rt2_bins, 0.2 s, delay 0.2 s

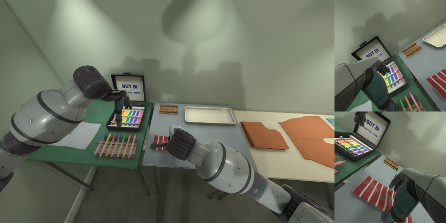R 551 -2 50, 6 0 -100, 100 0 6, 76, tips 21 10 153, 30 106 155, 6 106 155. L 617 256 183, -14 0 -99, -99 0 14, 119, tips 22 14 152, 30 -129 154, 6 -130 155. Base. Camera 198 6 643, 70 5 -71, 7 -100 0

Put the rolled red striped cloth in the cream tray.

0 128 128 124 128 128 128 92 128 128 128 128 128 128 128 128 128 128 128 128 128 128 128 0 128 128 128 128 128 128 128 128 128 128 128 128
